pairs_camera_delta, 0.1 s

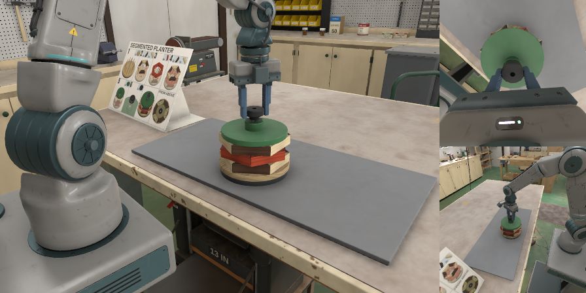R 84 -85 806, 4 91 41, 96 -15 24, 45. Base. Camera 426, -4 -91 -41

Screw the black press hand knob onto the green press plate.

position x=-3 y=+1 z=+0 rotation rx=-0.3 ry=-0.2 rz=+0.6 grip=-10 | base forward=+0 left=+0 turn_left=+0.0
